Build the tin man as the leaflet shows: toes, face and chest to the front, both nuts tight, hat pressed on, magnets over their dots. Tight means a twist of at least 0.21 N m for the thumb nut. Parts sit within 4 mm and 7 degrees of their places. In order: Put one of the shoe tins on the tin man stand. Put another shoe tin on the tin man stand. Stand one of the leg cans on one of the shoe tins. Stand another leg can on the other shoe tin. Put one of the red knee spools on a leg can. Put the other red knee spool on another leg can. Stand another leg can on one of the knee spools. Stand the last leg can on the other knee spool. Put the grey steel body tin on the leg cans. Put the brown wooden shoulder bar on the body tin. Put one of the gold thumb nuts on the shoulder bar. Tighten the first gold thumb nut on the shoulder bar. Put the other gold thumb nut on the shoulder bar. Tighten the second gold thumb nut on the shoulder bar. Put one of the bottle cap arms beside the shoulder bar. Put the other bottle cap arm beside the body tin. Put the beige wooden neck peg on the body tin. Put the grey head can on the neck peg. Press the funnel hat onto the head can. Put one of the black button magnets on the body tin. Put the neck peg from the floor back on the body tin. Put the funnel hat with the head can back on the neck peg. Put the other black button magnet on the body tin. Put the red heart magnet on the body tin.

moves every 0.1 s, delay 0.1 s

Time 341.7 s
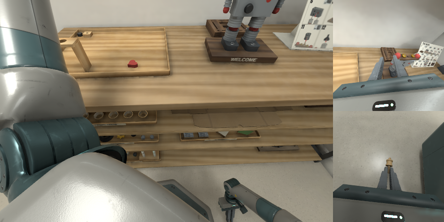C550 R597754240508583445401500486008e610632227 L528493376543548576586454480035e425490350 E536551

R500471499e500473500 L500470498e502473500
R500472499e500473500 L500471499e501473501
R500472499e499473500 L500472499e501473501
R500472500e499473501 L500472499e501473501
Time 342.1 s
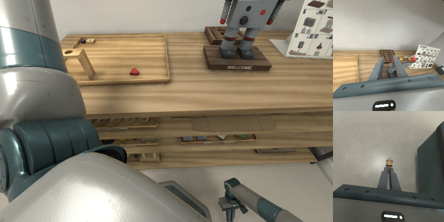C550 R597753240508583445401500486008e611632227 L528492376543548576586454480035e425489350 E536551

R500473500e498473501 L500473499e501473501
R500472500e499473501 L500472499e501473501
R500473500e498473501 L500472499e501473501
R500472500e499473501 L500471498e501473501
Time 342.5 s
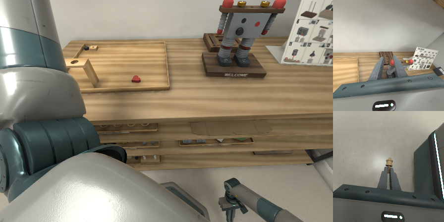C550 R597753240508583445401500486008e610632227 L528493376543548576586454480035e425489350 E536551

R500471500e500473500 L500471498e501473501
R500472500e499473500 L500472498e501473501
R500471499e500472500 L500471499e501473501
R500472499e498473501 L500471499e501473501
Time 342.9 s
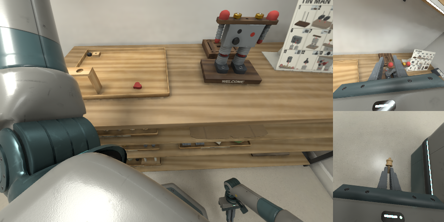C550 R597753240508583445401500486008e611632227 L528492376543548576586454480035e425489350 E536551

R500472500e499472501 L500471499e501472501
R500473500e498473501 L499472498e501473501
R500472500e499473501 L499471498e501473500
R500473499e499473501 L500472498e501473501
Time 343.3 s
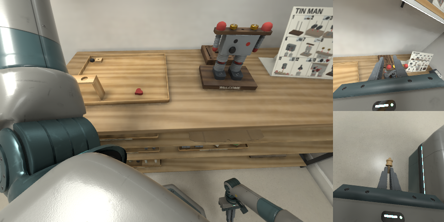C550 R597753240508583445401500486008e610632227 L528492376543548576586454480035e425489350 E536551

R500474499e497474501 L500474499e500474501
R500478500e493476503 L500478499e500475502
R499484500e493482503 L500484499e500482502
hold
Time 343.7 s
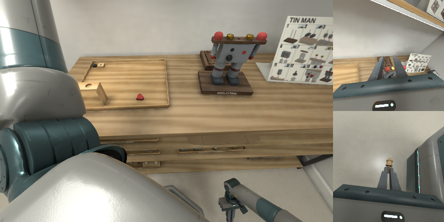C550 R597755240508583445401500486008e609633228 L528494376543548576586454480035e424490350 E536551

hold
R500498500
hold
hold
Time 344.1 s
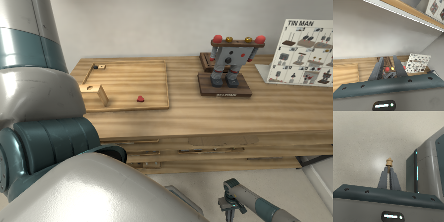C550 R597755240508583445401500486008e609633228 L528494376543548576586454480035e424490350 E536551

hold
hold
R501488502
R501475504
R502456507
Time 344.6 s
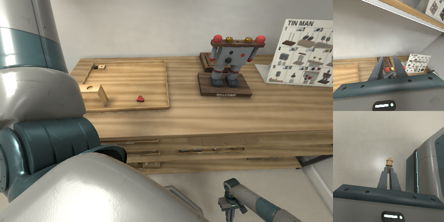C550 R597752241508583445401500485008e611632227 L528494376543548576586454480035e424490350 E536551

R503443508500500501500
R503432511
R504428511501501501500
R503426512501501500500e536467492
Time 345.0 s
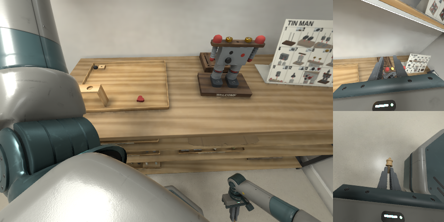C550 R598733244508584446401500485008e624622225 L528494376543548576586454480035e424490350 E536551

R504425512501501500500
R503426513501501500500
R504426513502501500500
R503426513503502500500
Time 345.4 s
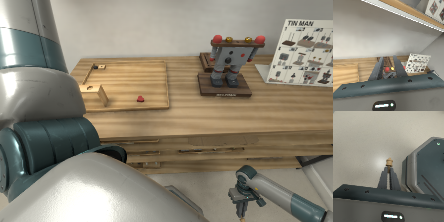C550 R599710248508586449401500486008e635611222 L528494376543548576586454480035e424490350 E536551

R504425514503502500500
R503425514504503500500
R503425514504503500500e523460502
R503425514505504500500e523455505
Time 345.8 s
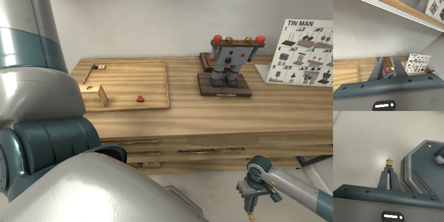C550 R600686253507588453401501489008e643599221 L528494376543548576586454480035e424490350 E536551

R502425516506504500500e521454506
R501426518506505499500e520451508
R500427521507506499500e517448511
R498428523508508499500e514450511
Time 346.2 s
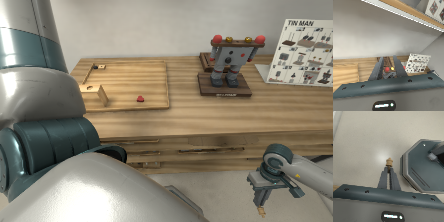C550 R600663258505591460400503494008e650584223 L528494376543548576586454480035e424490350 E536551

R496429526509509499500
R495431529510511499500
R495432532511512498500
R495433535513514497500
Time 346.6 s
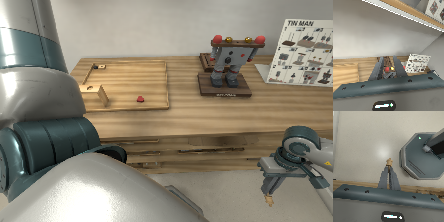C550 R599641268503595470400505505008e653570226 L528494376543548576586454480035e424490350 E536551

R493434538514515497500e502455516
R491436541515516496500e501449518
R490437543515517495500e497448523
R489439545516518494500e494453525
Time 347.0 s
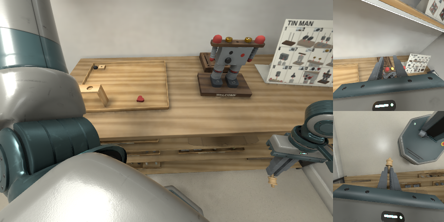C550 R597620280504599485403507523008e653555231 L528494376543548576586454480035e424490350 E536551

R488441547517517493500
R487443550518516493500
R487444553518514492500
R486445555519511491500
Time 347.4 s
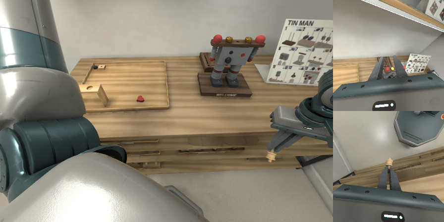C550 R593602296510599502410508542008e650542240 L528494376543548576586454480035e424490350 E536551

R485447556519507490500
R484449558520503490500
R483450559520499490500
R483451561521495490500
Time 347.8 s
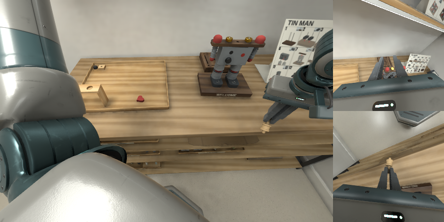C550 R588585315521595522413508549008e642531252 L528494376543548576586454480035e424490350 E536551

R482451561521492491500
R481452562522489492500
R480451562522487493500
R480451562522486493500
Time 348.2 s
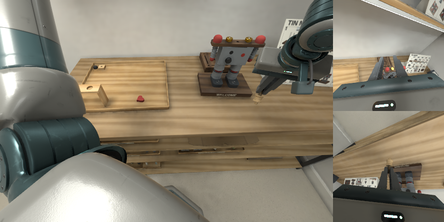C550 R582570335526585545409506542008e635523260 L528494376543548576586454480035e424490350 E536551

R480451562522487494500
R480452563522489495500
R482453564522491496500
R486456566521494497500
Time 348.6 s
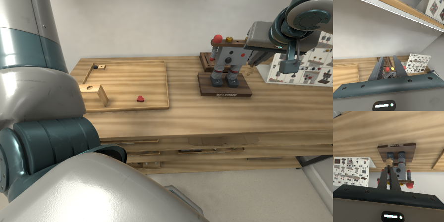C550 R576555356524571566405503531008e629519265 L528494376543548576586454480035e424490350 E536551

R491461567520496498500
R499470568516498499500
R505480565511499499500
R511489556
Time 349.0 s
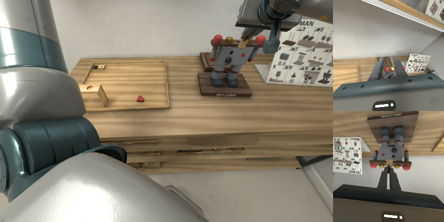C551 R574544378523558578404499529008e622519272 L528494376543548576586454480035e424490350 E536551

R512496543
R511500529
R509502517
R506501508
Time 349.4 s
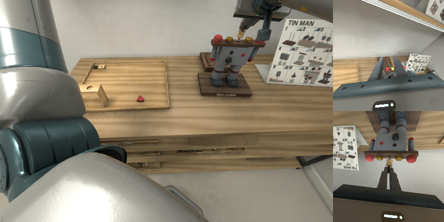C551 R577544390523556580404499529008e618521276 L528494376543548576586454480035e424490350 E536551

R503500503
hold
hold
L500499498
hold
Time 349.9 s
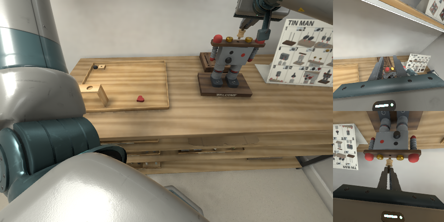C551 R578544391523556580404499528008e618521276 L528494375543548576586454480035e424490350 E536551

hold
hold
R501498497
hold
hold
hold
R500499498
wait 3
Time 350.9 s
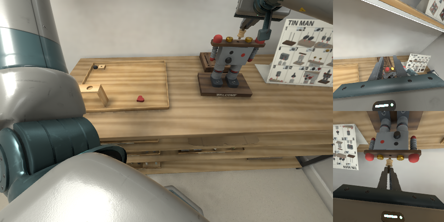C551 R578544391523556580404499528008e618521276 L528494375543548576586454480035e424490350 E536551

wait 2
R500504499
R501509500
R501512501
R501511500
R500507499
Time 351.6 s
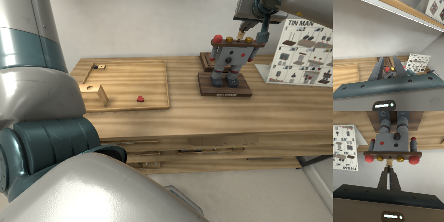C551 R578547391523556580404499528008e619523276 L528494375543548576586454480035e424490350 E536551

hold
hold
hold
R500501499
R500503499
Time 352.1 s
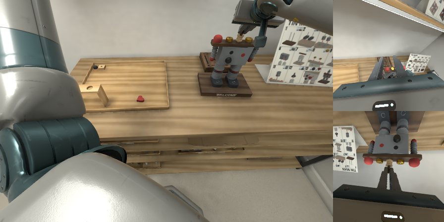C551 R578548391523556580404499528008e619524276 L528494375543548576586454480035e424490350 E536551

hold
hold
hold
hold
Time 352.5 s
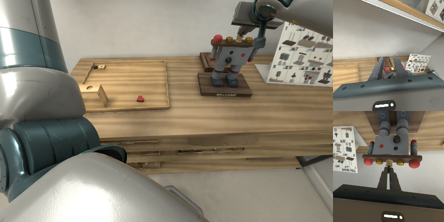C551 R578549392523556580404499528008e619524276 L528494375543548576586454480035e424490350 E536551

R500499498500500500514
R500499498500500500511
hold
hold
hold
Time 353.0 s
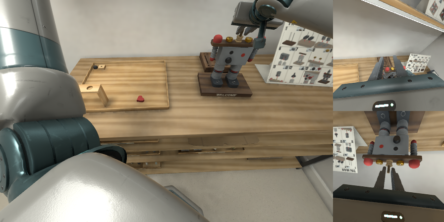C551 R578550391523556580404499528019e619524276 L528494375543548576586454480035e424490350 E536551

hold
R498493491
R496488483
R494483474
R493483469
R491489464500502500500
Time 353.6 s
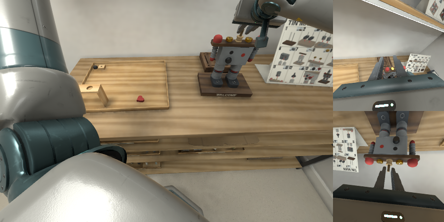C551 R576546386523556580404499528019e621521273 L528494375543548576586454480035e424490350 E536551

R489498459498503501500
R486513451496505501500
R485526444495507502500
R484537439493510502500
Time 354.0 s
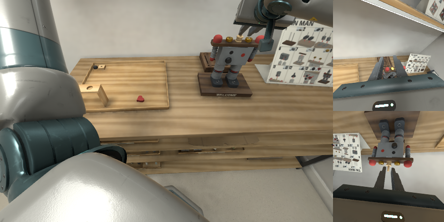C551 R573546373525557578405499532019e623519271 L528494376543548576586454480035e424490350 E536551

R483542436492511503500e498511506
R482543435491512503500e494509509
R482543434491513503500e490493507
R483542434490514503500e484473504
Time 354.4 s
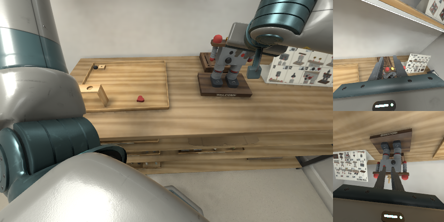C551 R567560354532564570409499542019e622521272 L528494376543548576586454480035e424490350 E536551

R483542433489514503500e476457502
R483542432487515503500e471453503
R483543431486516503500e467458506
R484543430485517503500e465470511
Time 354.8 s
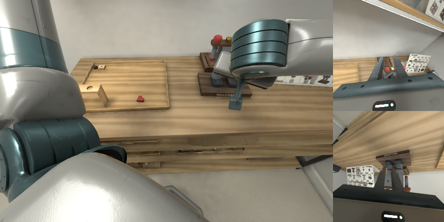C550 R561573333539572557417501555019e614507273 L528494376543548576586454480035e424490350 E536551

R484543430485518504500e467484515
R483543430485518504500e466487516
R484543431485518504500e468495517
R484544432485518503500
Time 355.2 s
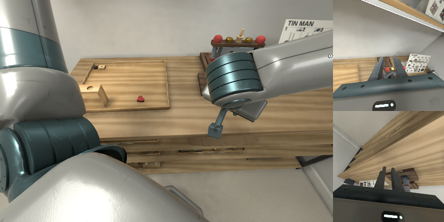C551 R556587311545581538428508569019e603502278 L528494376543548576586454480035e425490350 E536551

R485546432484518503500
R487549433484519503500
R490551434484519503500
R493552436484520503500
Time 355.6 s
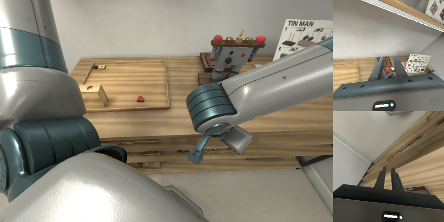C550 R552602290548586515443518580019e596510286 L528494376543548576586454480035e425490350 E536551

R496554437484520503540
R500556440485521503540e508555512
R504558443485520502540e513558508
R509559448486520502530e521561501
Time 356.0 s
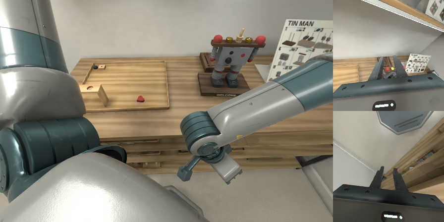C551 R551620271546588489461531587059e596527291 L528494376543548576586454480035e425490350 E536551

R513560452487520502500e529563494
R517562456489520502500e535561488
R520563461490519502500
R521564465491518502500
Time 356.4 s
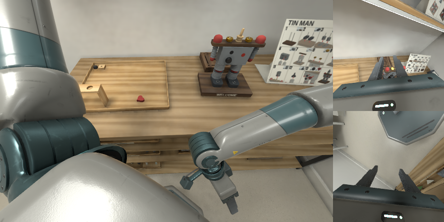C551 R555639256540586467480543588079e606547288 L528494376543548576586454480035e425490350 E536551

R520565468492517502500
R515567470493517502500
R507569471494517502500e529567465
R497569472495517502500e522572463
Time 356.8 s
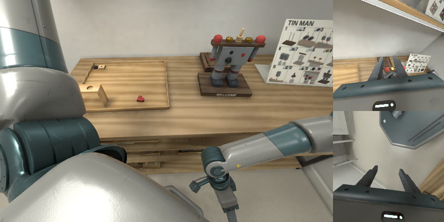C550 R560660246530582452496552586079e616567279 L528494376543548576586454480035e424490350 E536551

R486568472496517503500e515580457
R475566473496516503500e504580459
R465563474496516503500e493574465
R457558477496515502500
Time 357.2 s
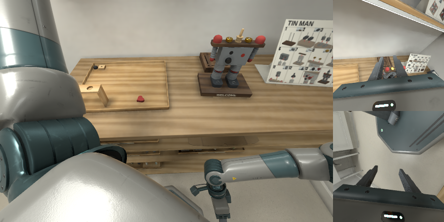C550 R556682237518580442511557582079e619592267 L528494376543548576586454480035e424490350 E536551

R450554480497514502500
R444550482497512503500
R440547483497512503500
R436543485497511503500
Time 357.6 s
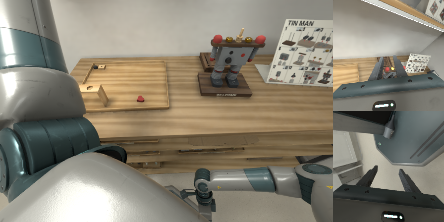C550 R540700231507577436521561576079e608610262 L528494376543548576586454480035e424490350 E536551

R434541486496511503500
R433539486496510503500
R433539486496510503500
R434537486497510503500
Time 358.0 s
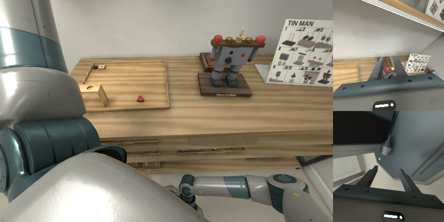C550 R519713226497573432528566570079e593625258 L528494376543548576586454480035e425490350 E536551

R436535487497510502500
R446529489497508502500
R458522491498506502500
R472515494499504501500
